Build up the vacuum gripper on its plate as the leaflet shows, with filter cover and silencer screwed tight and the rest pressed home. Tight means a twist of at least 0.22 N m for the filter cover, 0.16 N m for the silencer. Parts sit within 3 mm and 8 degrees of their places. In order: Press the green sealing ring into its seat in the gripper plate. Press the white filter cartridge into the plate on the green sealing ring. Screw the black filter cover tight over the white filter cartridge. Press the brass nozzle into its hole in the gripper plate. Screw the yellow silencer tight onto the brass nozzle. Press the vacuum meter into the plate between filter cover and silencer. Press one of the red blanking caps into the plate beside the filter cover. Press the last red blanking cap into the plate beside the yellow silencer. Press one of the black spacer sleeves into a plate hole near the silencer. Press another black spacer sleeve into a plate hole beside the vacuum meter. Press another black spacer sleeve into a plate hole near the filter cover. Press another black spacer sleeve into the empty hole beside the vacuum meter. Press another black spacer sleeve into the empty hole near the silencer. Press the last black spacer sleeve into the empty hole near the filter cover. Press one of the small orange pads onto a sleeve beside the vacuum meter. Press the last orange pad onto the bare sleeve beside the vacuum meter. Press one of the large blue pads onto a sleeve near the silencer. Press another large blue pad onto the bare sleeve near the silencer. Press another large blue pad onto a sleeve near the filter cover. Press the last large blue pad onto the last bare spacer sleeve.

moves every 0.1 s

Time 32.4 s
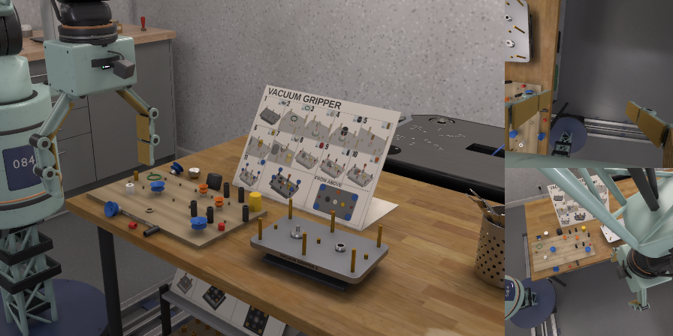C522 R435597482498600502435500424176e387426547

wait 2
R501500501 B500499500
R503500503 B500497500
R504500504 B500495500
R504500505 B500493500
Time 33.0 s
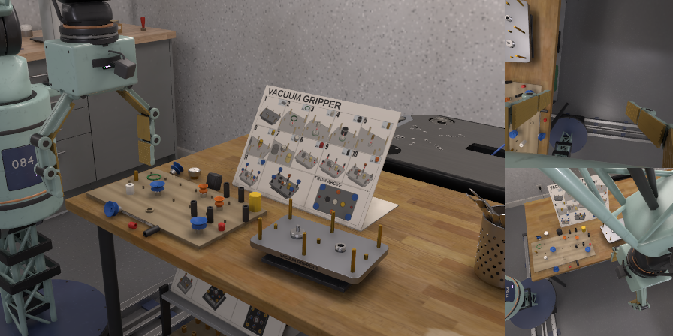C522 R435597482498600501435500424176e387426547

R505500506 B500492500
R506500507 B500491500
R507500508 B500490500
R507500509 B500488500
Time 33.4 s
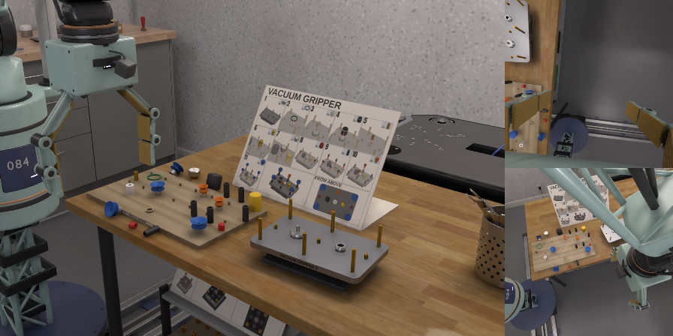C522 R436597482498600501435500424176e386426546

R508500510 B500487500
R509500510 B500486500
R510500511 B500485500
R510500511 B500484500
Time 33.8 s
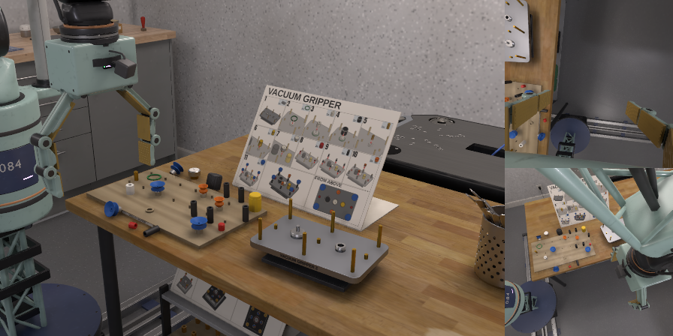C522 R435597482498600501435500424176e384425544

R511500512 B500484500
R512500513 B500484500
R512500513 B500483500
R511500513 B500482500
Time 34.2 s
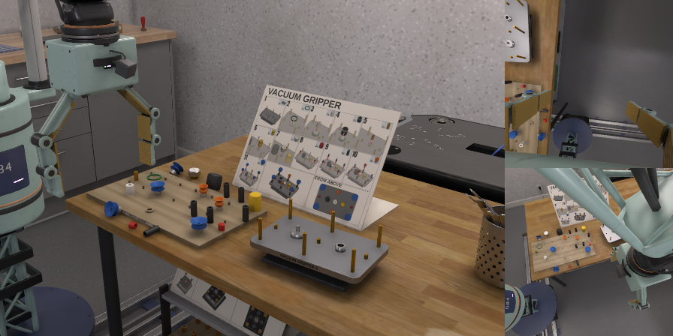C522 R436597482498600501435499424176e382425542

R511500513 B500482500
R511500513 B500483500
R511500513 B500483500
R511500513 B500483500
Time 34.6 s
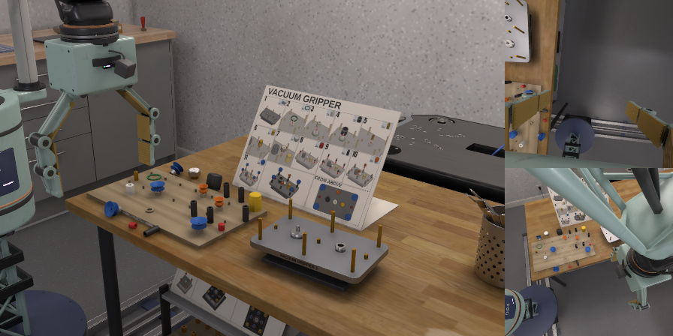C522 R435597482498600501435500424176e380424539

R511500513 B500483500
R511500512 B500484500
R510500511 B500485500
R509500511 B500486500
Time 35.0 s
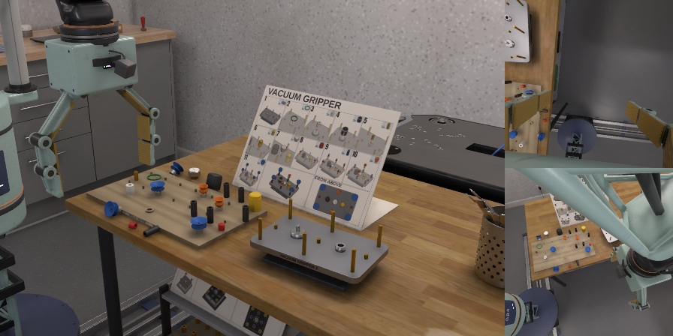C522 R435597482498600501435500424176e378424537

R508500510 B500487500
R508500509 B500488500
R508500508 B500489500
R507500507 B500490500
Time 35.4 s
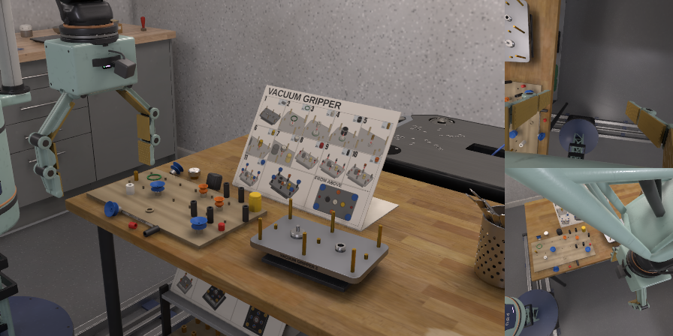C522 R435597482498600501435500424176e376424535

R505500506 B500492500
R504500505 B500493500
R503500504 B500495500
R503500503 B500496500
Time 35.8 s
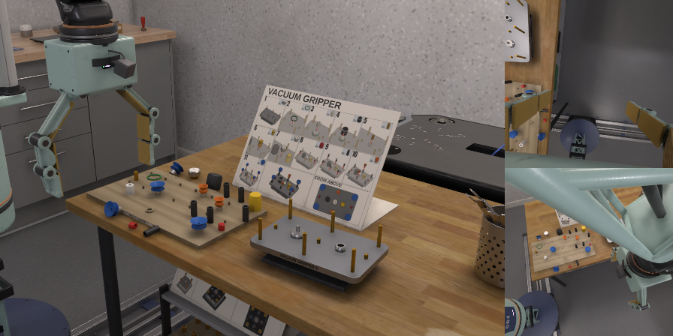C522 R435597482498600501435500424176e375424534

hold
hold
hold
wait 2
R500501500e502498498
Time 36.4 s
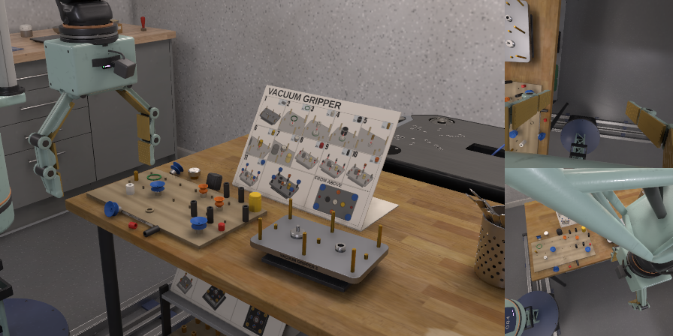C522 R435597482498600502435500424176e375424534

Re504496496
Re506493495
Re507492494
Re508491493
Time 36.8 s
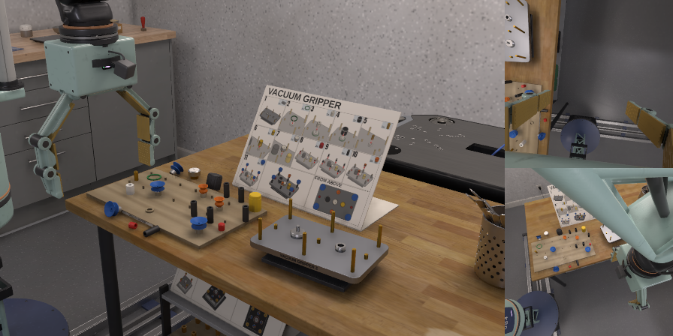C522 R435597482498600502435500424176e378422532

Re509490492
Re510490492
Re510490492
Re509490492
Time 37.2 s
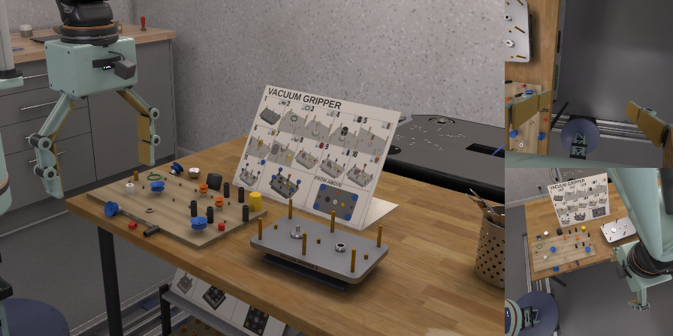C522 R435597482498600502435500424176e382418528

Re509490492
Re509490492
Re508491493
R500499500e507493494
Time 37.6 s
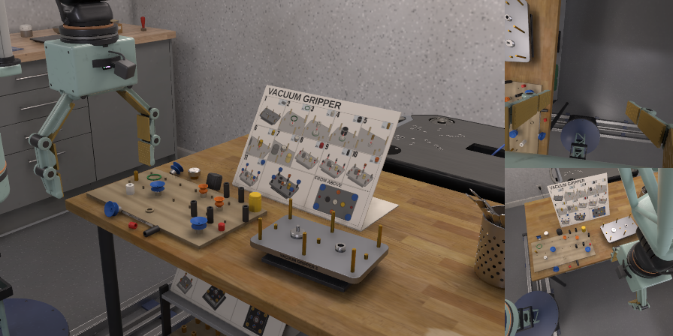C522 R435597482498600502435500424176e385414525

Re505494496
hold
hold
hold
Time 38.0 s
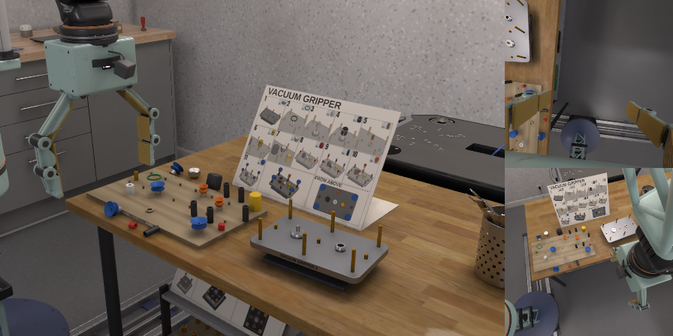C522 R435597482498600502435500424176e387413524

hold
hold
hold
R500501507500500500497
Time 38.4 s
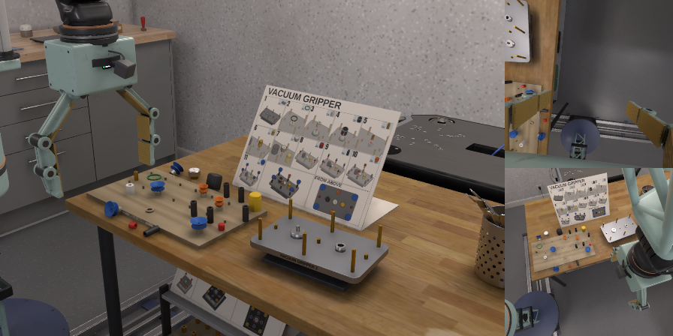C522 R435597482498600502435500424176e387413524

R500503516500499500488
R500505529500498500500
R500506540500497500489
R500507547500497500500
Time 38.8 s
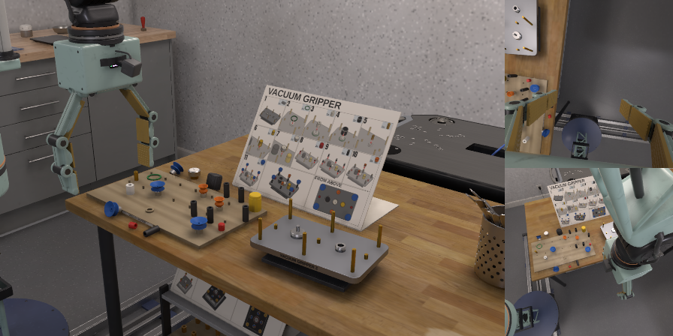C522 R435599495498600501437500422155e389411529

R500509551500497500491
R499510552501496500500
R499510552501496500491
R499509552501497500500
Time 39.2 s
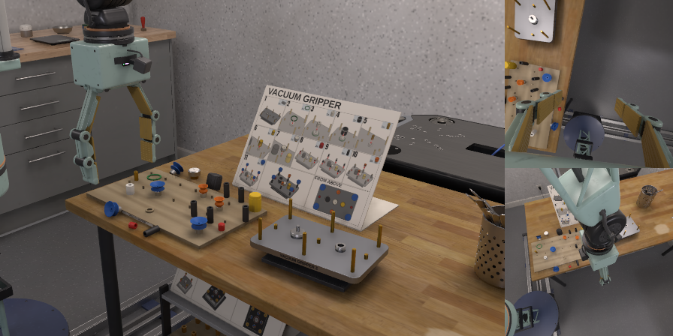C522 R435603516498600500441499419134e394410540

R499509552502497501491
R498509552502497501500
R499510552502496500491
R499510552502496500500
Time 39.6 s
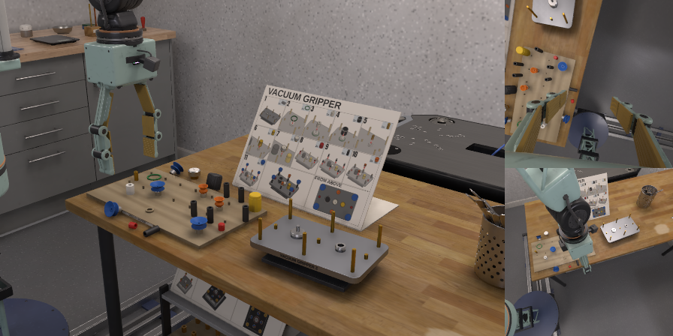C522 R434607538498600500445499416115e401409552

R499509552502497500491
R499509552502497500500
R499510552502496500491
R499510552502496500500
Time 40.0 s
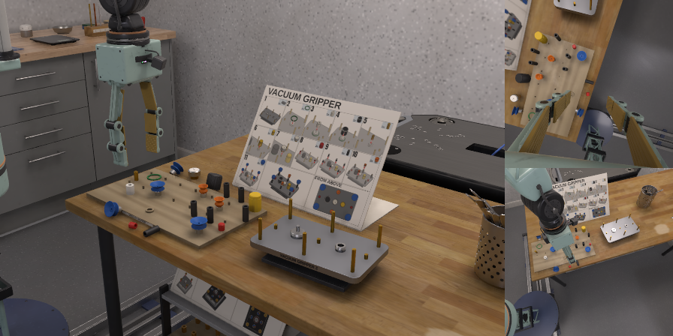C522 R434611560498600500449499414095e407411566

R499510552502497500491
R499509552501497500500
R500509551501497501491
R500509552501497501500
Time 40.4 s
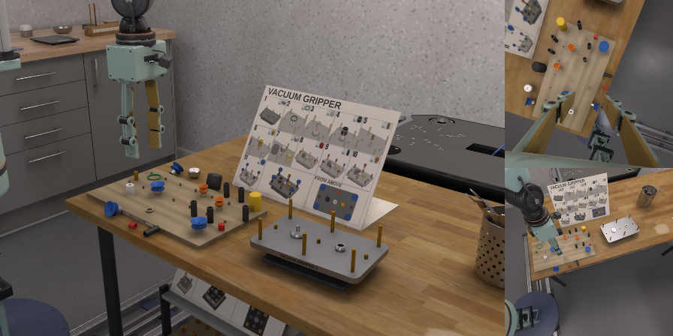C522 R433615579498600500453499412074e413413582

R500510552501497500491
R500511552501497500500
R499511552501498500492
R499512552501497500500
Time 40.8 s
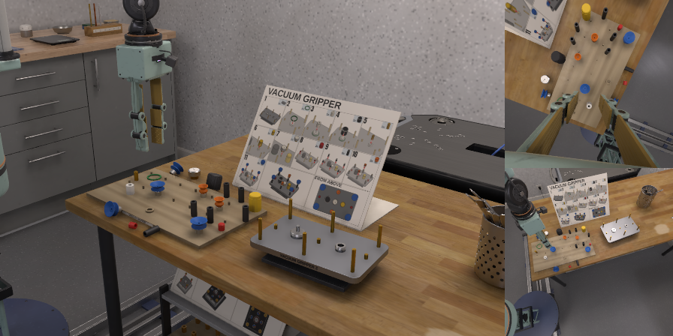C522 R433618600497600500457499410055e418416600

R498514550501497500500
R496519546
R495523541500499499497
R494526537500499499500
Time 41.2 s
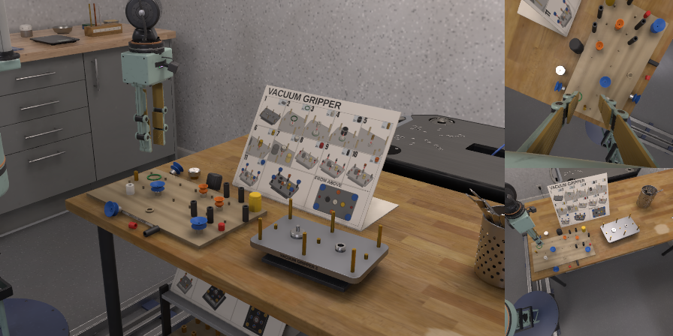C522 R430627621497600500460499408052e422423618

R493527533
R494528528
R496526520
R498525511
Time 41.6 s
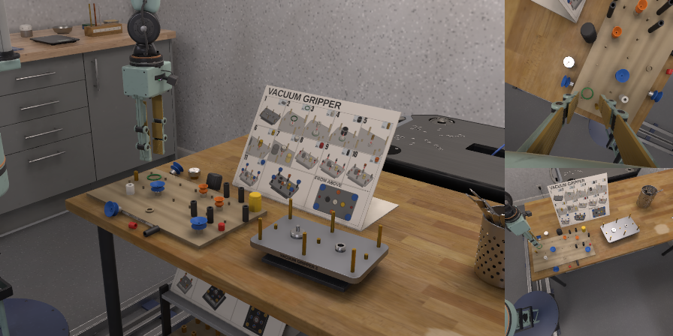C522 R427639632497600500460499408052e428434632

R499524504
R500522500
R500520499
R500515499
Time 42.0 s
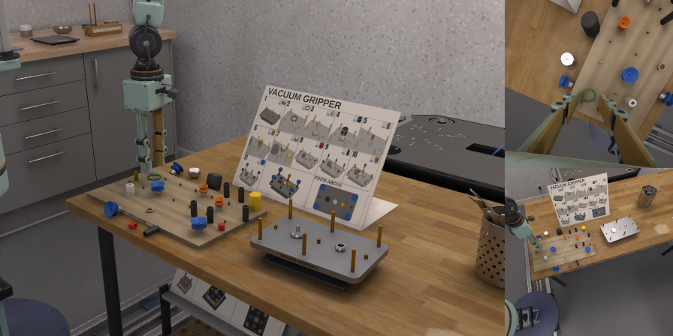C522 R427647632497600500460499408052e434444635

R501509499
R500504499
hold
hold
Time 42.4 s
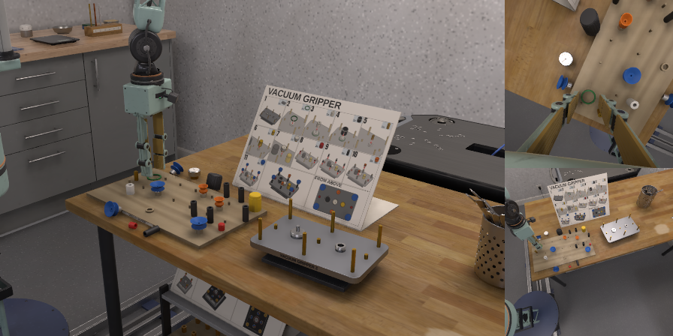C522 R427649632498600501460500408052e436447634

hold
R500501501
R500503501
R500505501
R501506500
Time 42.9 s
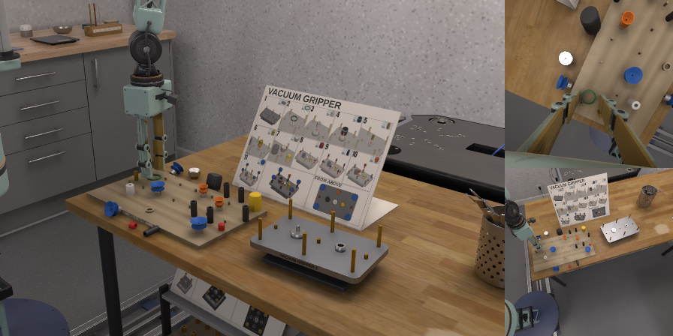C522 R427650632498600501460500408052e437448635

R501506500
R501506500
R500505500
R500504500
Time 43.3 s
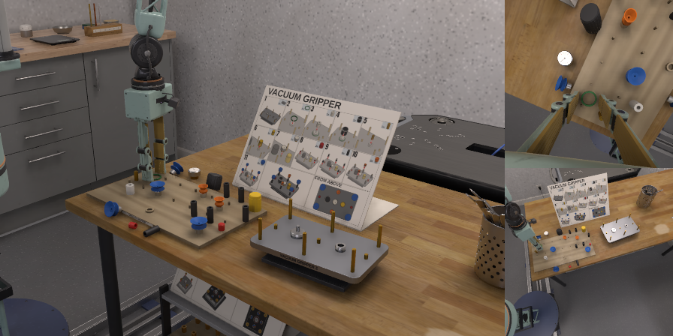C522 R427653632498600501460500408052e438450635

R499503500
hold
R500501500
hold
hold
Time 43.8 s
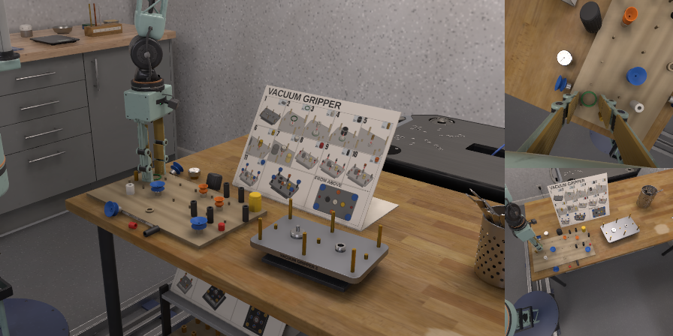C522 R427654632498600501460500408052e439451635

hold
R500500500500501500481
hold
hold
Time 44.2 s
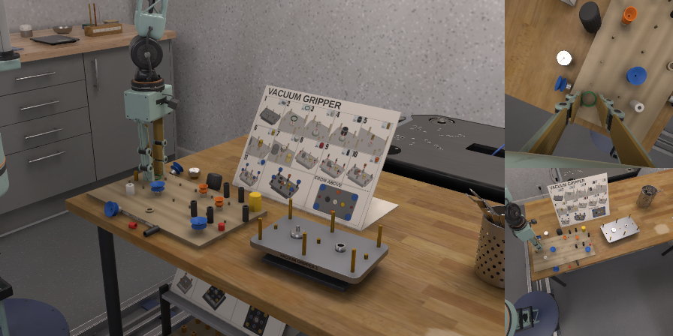C522 R427654632498600501460500409041e439451635

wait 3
R500500500500500500490
hold
hold
R500498500
R500495500
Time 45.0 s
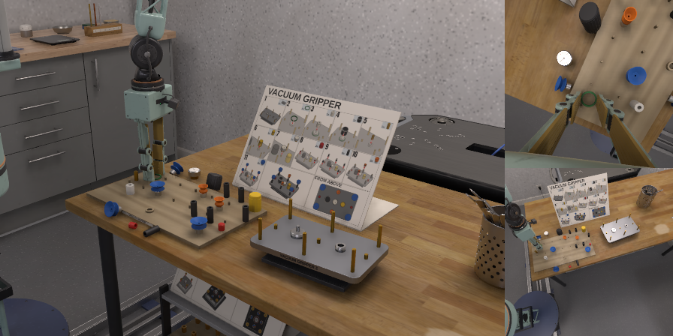C522 R427653632498600501460500409041e438451635

R500491500
R500486500
R500479500
R501473500
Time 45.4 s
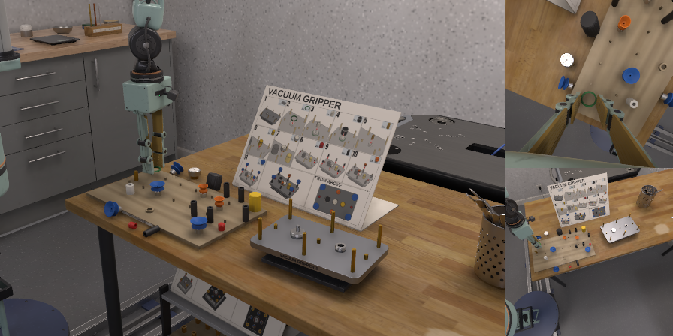C522 R428646632498600501460500409041e435445634

R502470497
R506468493
R513468485
R520471477
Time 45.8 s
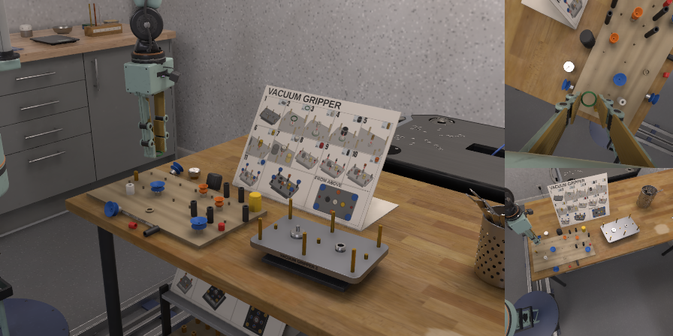C522 R431633628498600501460500408041e427432629

R527475470
R531479467
R533486466
R534492463500501500500
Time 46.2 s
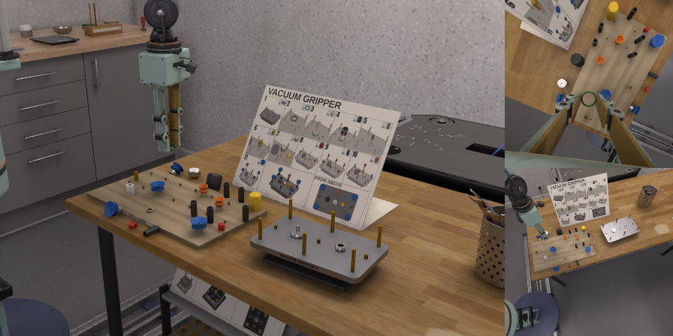C522 R444625615497600502460500409041e424424614

R536497461500502499500
R536498459499502499500
R536500459499502499500
R535500460
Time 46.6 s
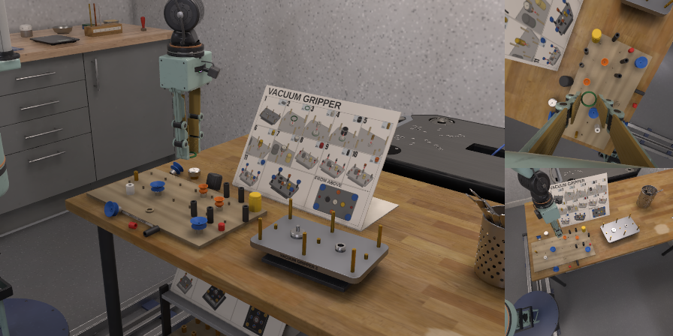C522 R459625599496600503457501410041e426426599

R535500460498502498500
R536500460498502498500
R536501460
R535502461499501499500
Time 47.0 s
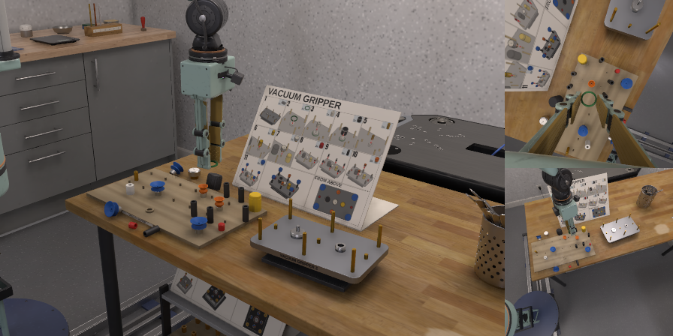C522 R472624584496600502455501410041e429430587

R535501462499502498500
R536499461498502498500
R535499461498502498500
R535500461
